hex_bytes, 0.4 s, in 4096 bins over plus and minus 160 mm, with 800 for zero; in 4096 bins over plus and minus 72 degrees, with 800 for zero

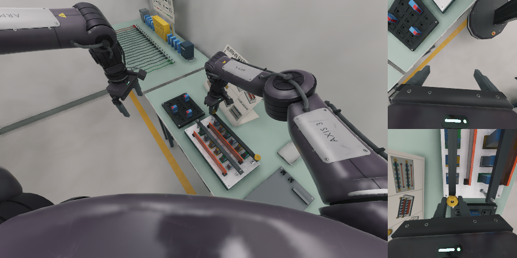R 108 581 492, 0 100 0, -77 0 -63, 27. L -251 422 399, 1 100 0, -23 0 -97, 110. Base. Camera 695, 0 84 54, 100 0 0

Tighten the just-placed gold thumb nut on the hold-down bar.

7FB7F880F7FE804C2BC6280080080080080080000C800800800
